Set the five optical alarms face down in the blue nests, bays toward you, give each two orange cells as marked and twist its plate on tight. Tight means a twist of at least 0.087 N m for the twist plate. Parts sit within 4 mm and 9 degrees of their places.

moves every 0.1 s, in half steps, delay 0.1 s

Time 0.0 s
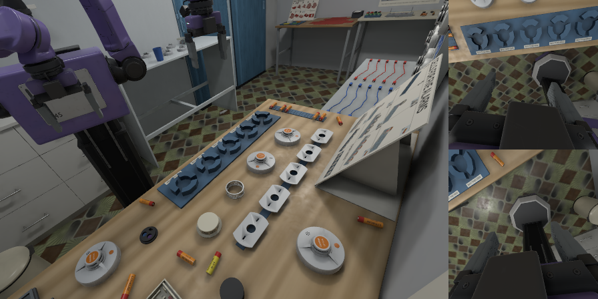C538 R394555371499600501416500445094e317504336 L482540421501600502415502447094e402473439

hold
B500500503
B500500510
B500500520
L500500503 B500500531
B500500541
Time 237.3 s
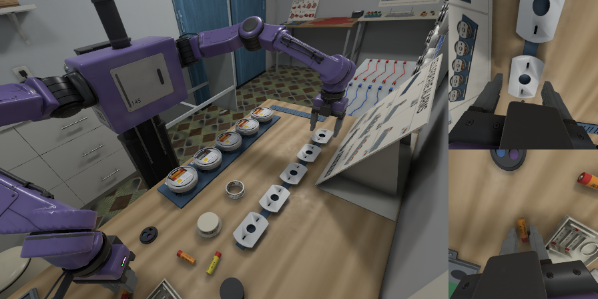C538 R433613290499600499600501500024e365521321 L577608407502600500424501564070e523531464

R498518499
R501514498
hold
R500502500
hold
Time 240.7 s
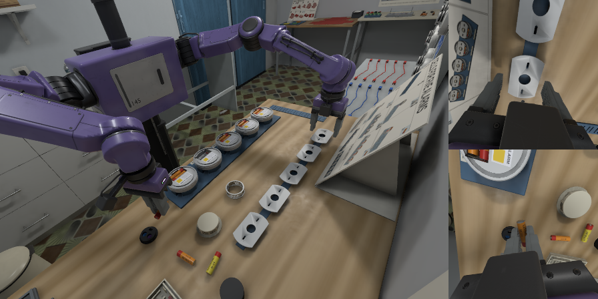C538 R448600329500600498597500474013e375505328 L577608407502600500424501564070e523531464

R540500602503522500500
R542498600500522500500
R539500600500522500500
R536500601500524500500e565474540
R532500603501524498500
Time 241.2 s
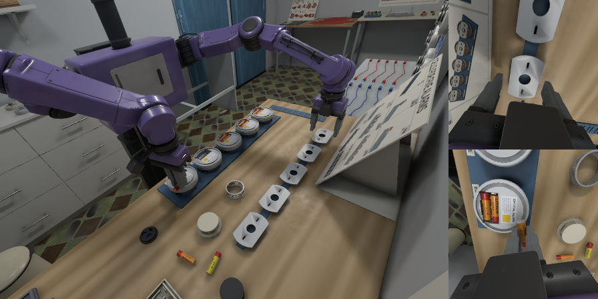C538 R457600352499600498590500457013e391497337 L577608407502600500424501564070e523531464

R530500602501524498500
R535500602501522498500
R539500600500522500500
R539502593500520500500
R532504583500516500500
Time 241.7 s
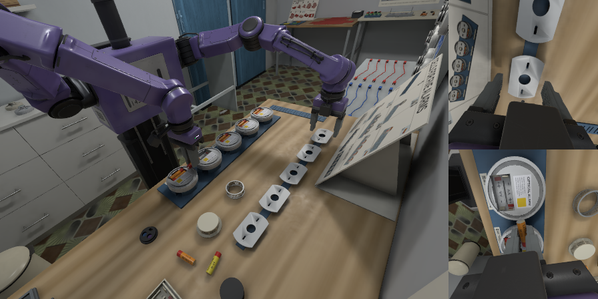C538 R464600371499600499583500444013e402493346 L577608407502600500424501564070e523531464

R525506562501512498500e541502532
R519508545e528506519
R512508524e518508509
R507506513
hold
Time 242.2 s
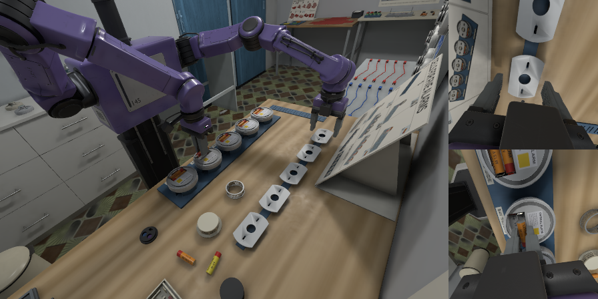C538 R469601384499600499578500437013e411493354 L577608407502600500424502564070e523531464

R500502503
hold
hold
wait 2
R500504500
R498506499500502500500
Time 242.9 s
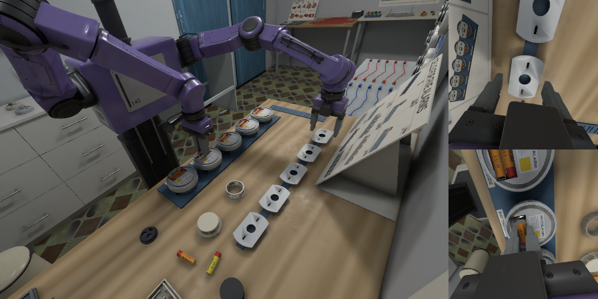C538 R469602385500600499578500437013e411493354 L577608407502600500424501564070e523531464

R497510498
R497510498
R498512499
hold
R500506500
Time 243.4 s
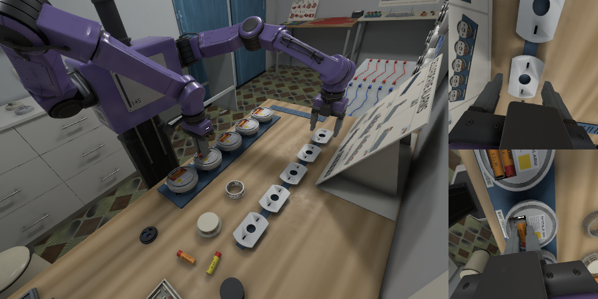C538 R469604384500600499577500436013e412494354 L577608407502600500424501564070e523531464

hold
hold
hold
R500500500500500500514
R500500500500500500506
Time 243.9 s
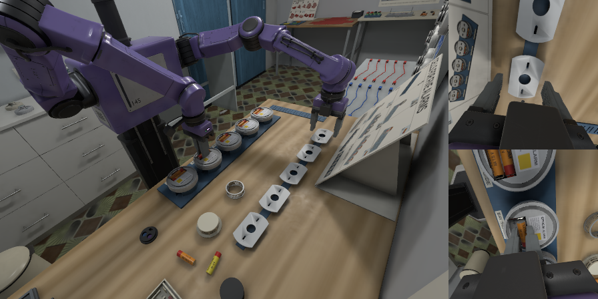C538 R469604384500600499577500436013e413494354 L577608407502600500424501564070e523531464

hold
hold
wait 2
R500496500
R500492500500500500493
R499490502
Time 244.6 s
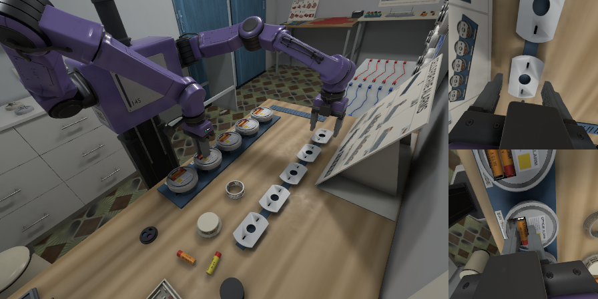C538 R469604384500600499577500436019e413494354 L577608407502600500424501564070e523531464

R499492502500500500494
R498496503500498500500
R498498503500498500495
R498502503
R498506503
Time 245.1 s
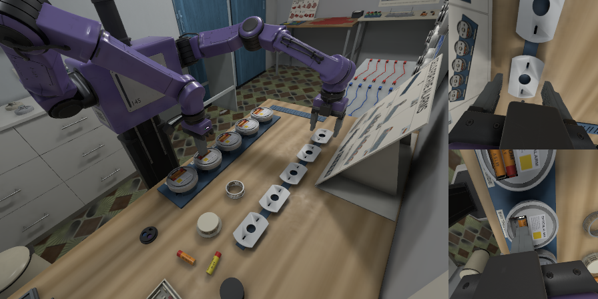C538 R469603385500600499578500437000e412494355 L577608407502600500424501564070e523531464

R499510502
R500512500
R500512500
R502512501
R502510501
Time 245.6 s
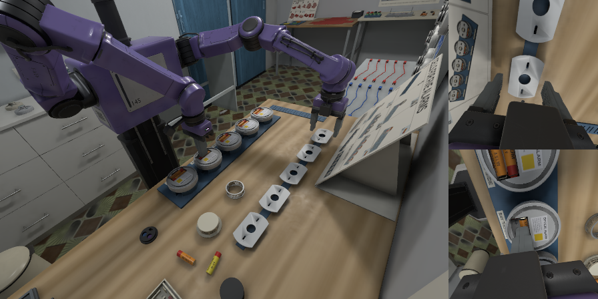C538 R469605385500600499578500437000e413494355 L577608407502600500424501564070e523531464

R500508500
R500508500
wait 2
R500504500
R500500500
R499492502
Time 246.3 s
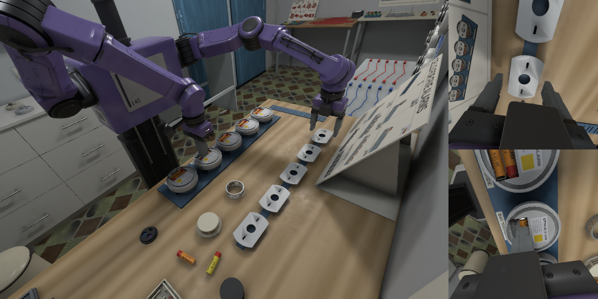C538 R469605385500600499578499437000e413494355 L577608407502600500424502564070e523531464

R500484500502498501500
R498480493500492500500
R495480481500486500514
R494486465500474500506
R493490450500466500507
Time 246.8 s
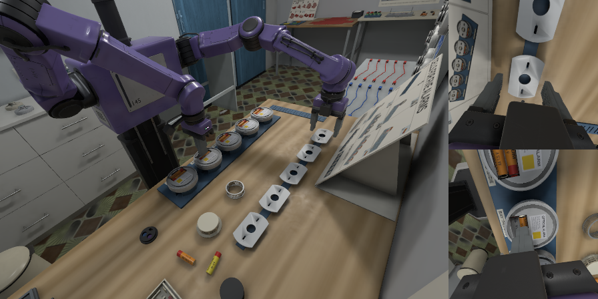C538 R468602384500600499581500441013e410494352 L577608407502600500424502564070e523531464

R495494438500458500500
R494496432500456500505
R497498432500454500500e467532444
R496500434499452502503
R496500434499452502500
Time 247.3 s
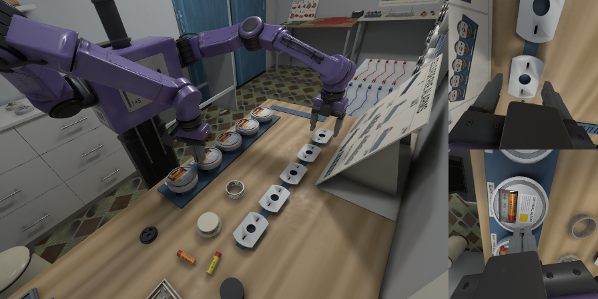C538 R468601372500600500593500464006e405497344 L577608407502600500424502564070e523531464

R494500435499452502503
R494500435500454500500
R494502435500454500500
R497500432498454499500
R495500431498452499503
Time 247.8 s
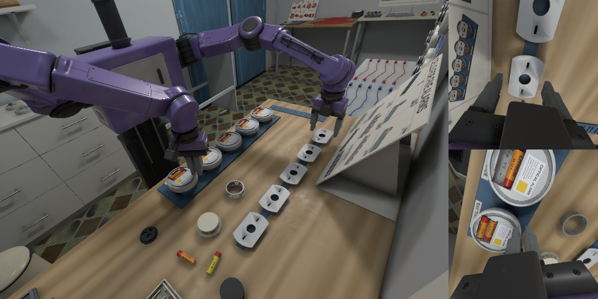C538 R467601357500600499600500501010e397505333 L577608407502600500424502564070e523531464

R496498434500452500500
R494496435500452500500e468534470
R493496434500452500500
R494498432500452500504
R494500432500454500500
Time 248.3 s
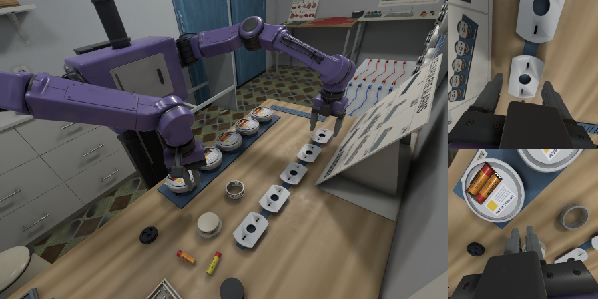C538 R466601344500600499595500532013e392510328 L577608407502600500424501564070e523531464

R496500434500454500500
R496500434498454499500
R493500434498452499504
R491500433498452499500
R490498431500452500500
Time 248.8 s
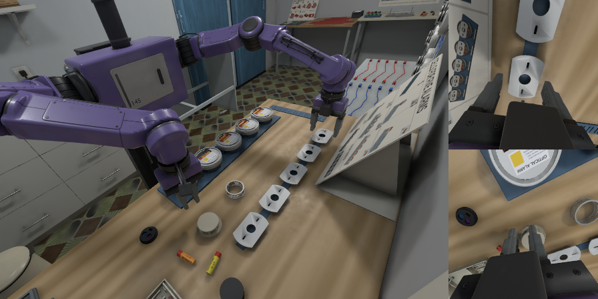C538 R465601330501600500579500562021e387516325 L577608407502600500424502564070e523531464

R493500434500454500500e485530486
R494502435500456500503e489530489 Le502506501
R494510440499462502500e493530490
R491516443500468500500
R493524447500478500500
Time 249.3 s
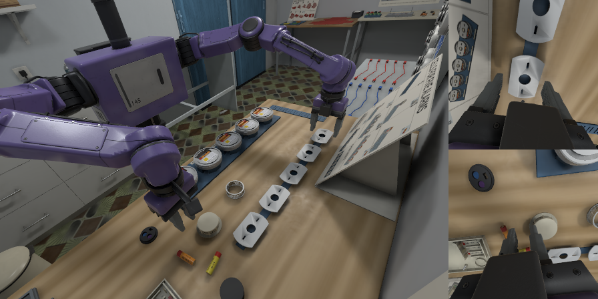C538 R464601316501600500555500584024e384522322 L577608407502600500424501564070e523532465

R495532448
R498534453
R500532457
R500526470
R500520480
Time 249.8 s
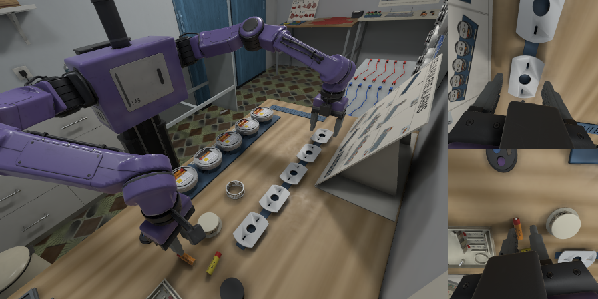C538 R463608305500600500546500589024e385528321 L577608407502600500424502564070e523532465

R500512490
hold
hold
hold
R500504500
R500510500
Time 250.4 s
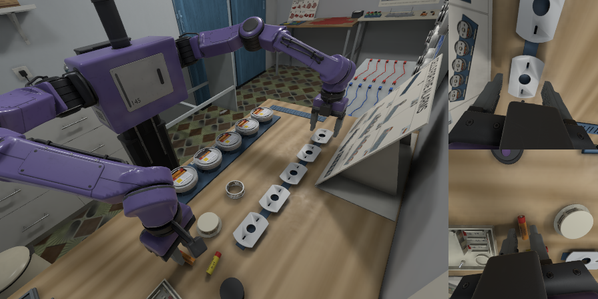C538 R463610303501600500547500588024e386529321 L577608407502600500424501564070e523532465

R500516497500502500500
R500522497
R500522497
R500522500
R500516503
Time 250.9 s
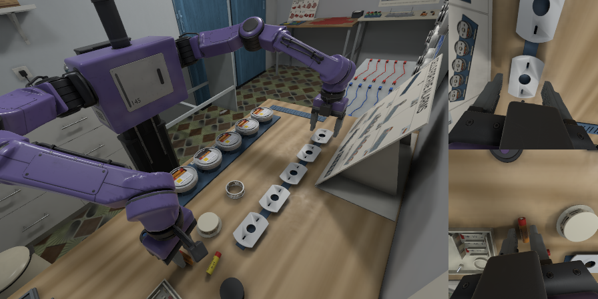C538 R463613303501600500547500588024e387530321 L577608407502600500424501564070e523532465

R500512503
hold
hold
hold
hold
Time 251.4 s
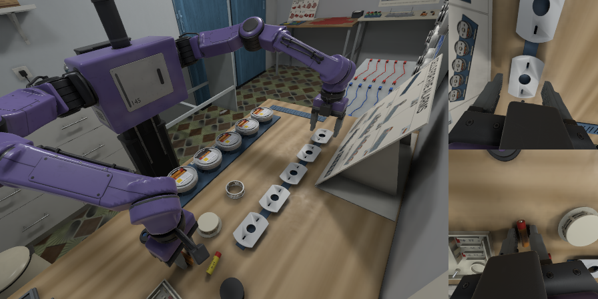C538 R463615303501600500547500588024e387531321 L577608407502600500424501564070e523532465

R500500500500502500483
hold
hold
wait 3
R500496500
R500492500
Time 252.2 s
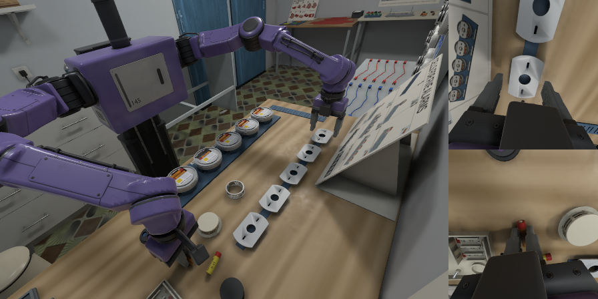C538 R463615303501600500548500588013e387531321 L577608407502600500424501564070e523532465

R500484500
R499476502
R500464507
R498454516
R500448526
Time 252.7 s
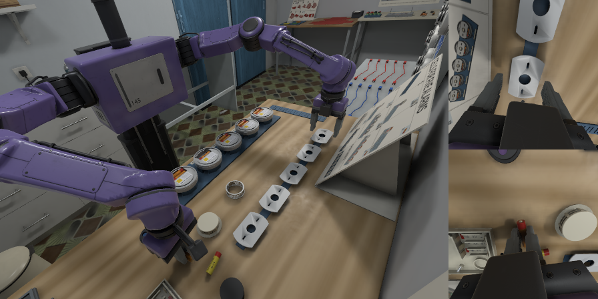C538 R463611303501600500548500588013e386529321 L577608407502600500424501564070e523532465

R502444537500502500500e488474503
R503450545499508502500e489474504
R501460551500516500500
R500474558500526500500
R501486564500536500500
